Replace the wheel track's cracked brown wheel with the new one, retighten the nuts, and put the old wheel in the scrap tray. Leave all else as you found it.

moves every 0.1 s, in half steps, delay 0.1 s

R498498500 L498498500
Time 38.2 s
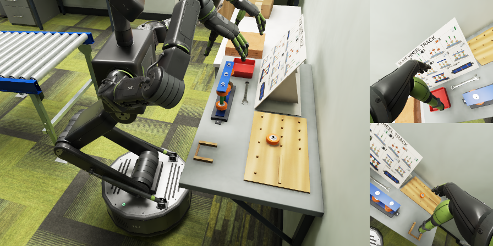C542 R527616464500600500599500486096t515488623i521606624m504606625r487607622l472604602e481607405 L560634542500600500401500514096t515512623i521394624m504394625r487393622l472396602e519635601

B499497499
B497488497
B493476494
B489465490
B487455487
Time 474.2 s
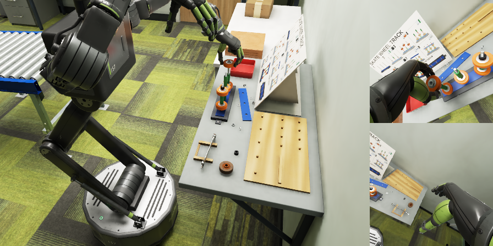C542 R500580428500600500596500473096t515488623i521606624m504606625r487607622l472604602e446571376 L541661525500600500404500527042t516483624i524427625m507426625r490458557l479458552e484607601

L496530499
L498524500
L498518500
L498510500
hold
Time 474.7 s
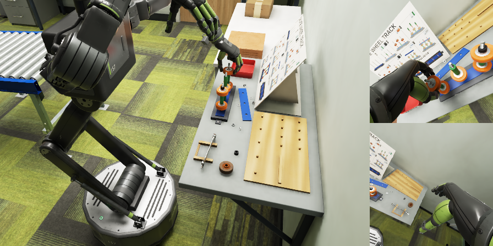C542 R500580428500600500596500473096t515488623i521606624m504606625r487607622l472604602e446571376 L541669525500600500404500527042t515483624i524426625m507426626r490458557l479458552e484609601

hold
Lt501495500i499503500
Lr500500501l500501501
Lt501494499
Lm500504499
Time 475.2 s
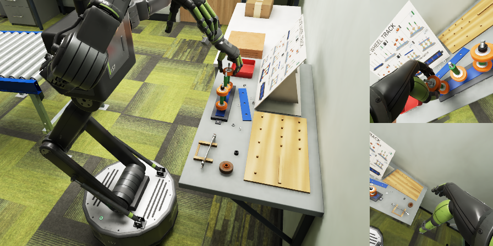C542 R500580428500600500596500473096t515488623i521606624m504606625r487607622l472604602e446571376 L541670525500600500404500527042t515483625i524426625m507426626r490458558l478459552e484609601

L496498499
Lt501495499i500502499m500503499l500500501
Lt500499500i500501500m500501500l500500501
Lt500501500i500499500m500499500l500500499
Lt500504500i500497500m500497500l500500499
Lt500505500i500495500m500495500
L498498500t500510500i500488500m500486499r500502503l501501502
Lt500507500i500490500m500490499r500501504l501502503
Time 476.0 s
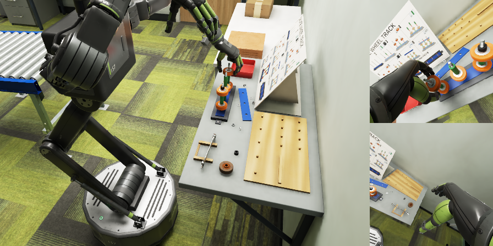C542 R500580428500600500596500473096t515488623i521606624m504606625r487607622l472604602e446571376 L541670525500600500404500527051t516487624i524422625m507421626r490458558l478459552e484609601

Li500494500m500494499r500500504l501501505
Lr500500503
Lm500501500l500500503
Lr500500502
Lt500499500r500500502l500500502
L498492500
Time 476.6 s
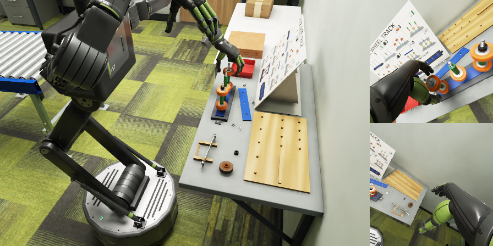C542 R500580428500600500596500473096t515488623i521606624m504606625r487607622l472604602e446571376 L541670525500600500404500527065t515493624i524414625m507413625r490459564l478461558e484609601

L498466500r500501501
L498438498r500501501e495478503
L496422497
L496426497
L496454497
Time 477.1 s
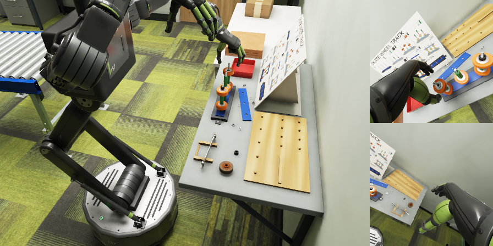C542 R500580428500600500596500473096t515488623i521606624m504606625r487607622l472604602e446570376 L541657525500600500404500527064t516493624i524414625m507414625r490460566l478461560e483606601

L498482498
hold
hold
hold
Lt500502500i499497500m499505499
Lt499508501i496491501m498522490
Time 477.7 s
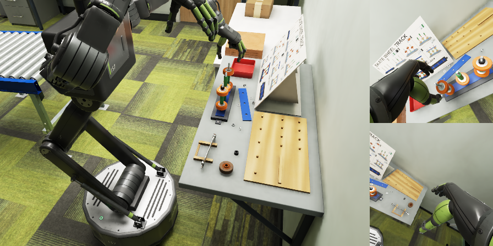C542 R500580428500600500596500473096t515488623i521606624m504606625r487607622l472604602e446571376 L541654525500600500404500527064t516493624i524413625m507414625r490460566l478461560e483605601

Lt500515500i494485500m498536472
Lt500516499i494485498m500535460
Lt500511498m499519462
Lm500508477
Li497498499m501502493
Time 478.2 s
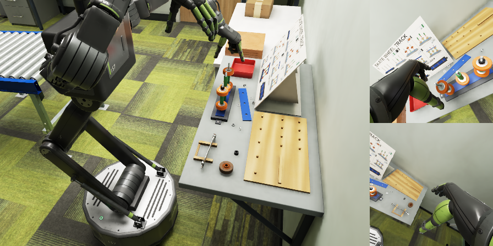C542 R500580428500600500596500473096t515488623i521606624m504606625r487607622l472604602e446571376 L541654525500600500404500527070t515511623i517395624m505456580r490460566l478461560e483605601

Lm501501497
L497496491t500490501i499505501
L493492454t500484501i500511501
L490490415t500486501i500513501
L491492397t500488500i500513500e571474428
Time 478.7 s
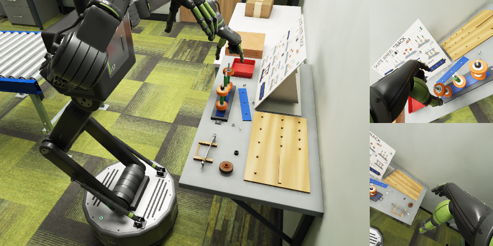C542 R500580429500600500596500473096t515488623i521606624m504606625r487607622l472604602e446571376 L540653519500600500404500527055t515500624i515403625m506457575r490460566l478461560e486604599

L493494395t500487500i500513500
L491494397t500487500i500513500
L489498397t500488500i500513500
L493498395t500490500i500512500
L495500394t500502500i500501500e545488398
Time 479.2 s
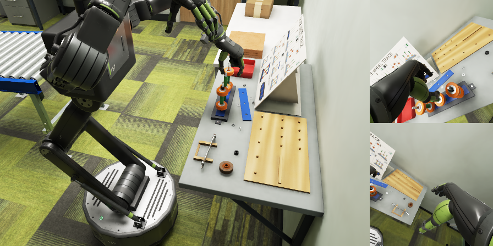C542 R500580428500600500596500473096t515488623i521606624m504606625r487607622l472604602e446571376 L538652491500600500404500527026t515482625i515424625m506457575r490460566l478461560e504599577

L495498394500500500500t501491498i501511498m500500498r500500499l501500499e536484392
L493498393t500497500i500504500m500499500r500500501l501500500
L492498397r500500501
L494496400t500492499i500507499m499500500r500500499
L494496398t502476493i503523493m500500497r500500497l500500498e505498395
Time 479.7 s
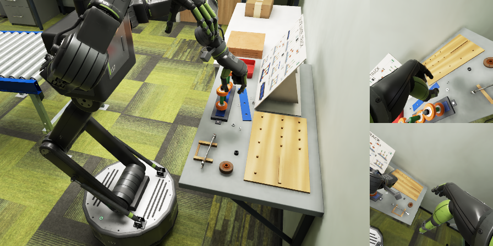C542 R500580428500600500596500473096t515488623i521606624m504606625r487607622l472604602e446571376 L537652462500600501404499527018t515476624i515431625m506456574r490460566l479461559e513597548

L494500398t500501500i500498500m500501500r499500500l499500500
L498516402m500500501r500500501l500500501
L500538413
L506564438i499495501
L510584465e495550459
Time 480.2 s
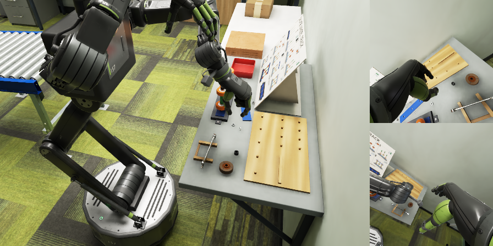C542 R500580428500600500596500473096t515488623i521606624m504606625r487607622l472604602e446570376 L537658436499600501404499527016t515475624i516431625m506457574r490460566l479461560e513600521

L511596480e495552471
L510598486e492556472
L508582491e493552481
L503556494e494534489
L500528498
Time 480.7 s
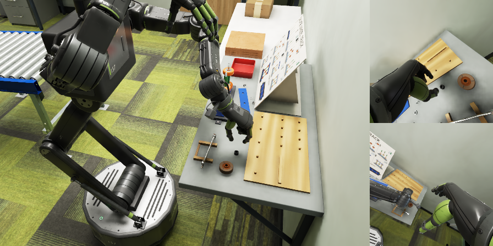C542 R500580428500600500596500473096t515488623i521606624m504606625r487607622l472604602e446570376 L540682430500600501404499527017t515476624i515431625m506456574r490460566l479461560e511614512

hold
hold
hold
hold
hold
L501498506
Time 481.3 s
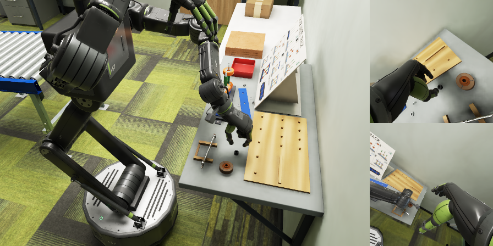C542 R500580428500600500596500473096t515488623i521606624m504606625r487607622l472604602e446570376 L540684430500600500404500527017t515476624i515431625m506456574r490460566l479461560e510616511

hold
hold
hold
L499516506
L499536508
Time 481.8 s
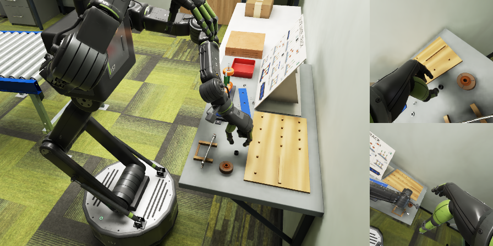C542 R500580428500600500596500473096t515488623i521606624m504606625r487607622l472604602e446570376 L540685430500600500404500527017t515476624i515431625m506456574r490460566l479461560e511616512

L499540508
L499534506
L497532506
L497528504
L498516502
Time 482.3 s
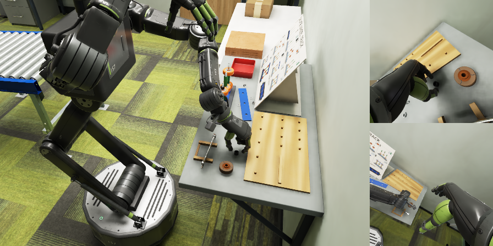C542 R500580428500600500596500473096t515488623i521606624m504606625r487607622l472604602e446570376 L540695431500600500404500527017t515476624i515431625m506456574r490460566l479461560e510622512

L500504502
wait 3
Lt500495500i500504500
hold
Lt500495500
Lt500496500i500505500
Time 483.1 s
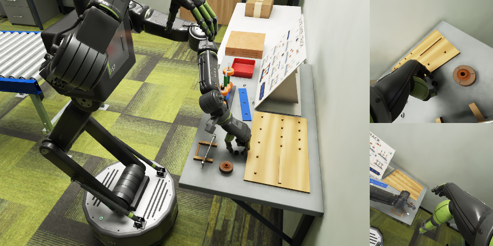C542 R500580428500600500596500473096t515488623i521606624m504606625r487607622l472604602e446570376 L540697431500600500404500527013t515473624i515432625m506457574r490460566l479461560e510624511

Lt500496500
Li500505500
Lt500496500i501506500
Lt500496500i501506500
Li501507500
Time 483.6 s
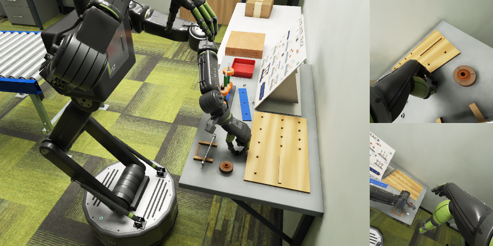C542 R500580428500600500596500473096t515488623i521606624m504606625r487607622l472604602e446570376 L541696431500600500404500527006t515467624i515437626m506457574r490460566l479461560e510623511

Lt499500500i500504499
Lt500496498i501508497m500500499r500500499l500500499
Lt500494498m500500497r500500497l500500497
Lt501492498
Lm500500497r500500497l501500497
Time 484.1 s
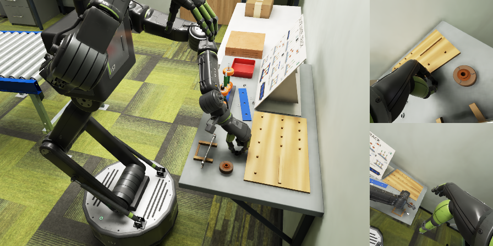C542 R500580428500600500596500473096t515488623i521606624m504606625r487607622l472604602e446570376 L541697431500600500404500527003t515466624i516441625m506456573r490460565l479461559e510624511

Lm500500497r500500497l501499498
Lt501494499m500500497l500500498
hold
Lm500500497r500499498l500499498
L498498502
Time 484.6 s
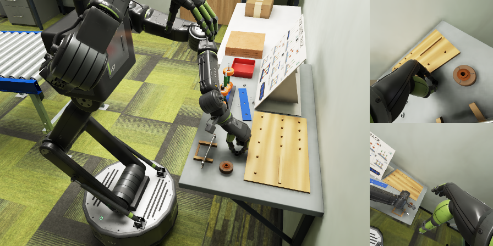C542 R500580428500600500596500473096t515488623i521606624m504606625r487607622l472604602e446570376 L540697431500600500404500527002t515465624i516441625m506456569r490460561l479461555e510624511

L498484502
L498466502t501496498i501505499r499499499e504476501
L498442510i500504499r499499500
L496426522m500500501l500500501
L495416530r500500501
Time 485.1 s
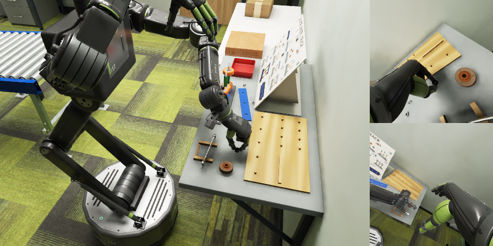C542 R500580428500600500596500473096t515488623i521606624m504606625r487607622l472604602e446570376 L540690432500600500404500527002t516465624i516440625m506456566r490459559l479459553e511619513

Re502502502 L495410534e512444536
L496408534e509442534
L498408534e506446539
L498410536e504452539
L497414540t500495499i501506499e501452543
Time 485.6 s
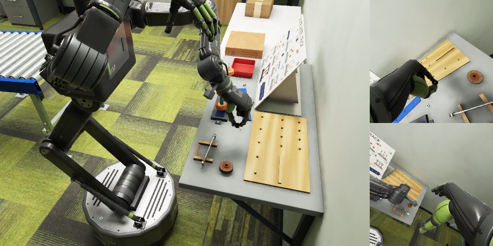C542 R500580428500600500596500473096t515488623i521606624m504606625r487607622l472604602e446571376 L539667440500600500404500527002t516465624i516440625m506456567r490459560l478459554e514605523

L496436560t500494499
L497464581r500500499
L499486595i501506498m500500499l501500499
L500498597
L500500597t501495498e489500593
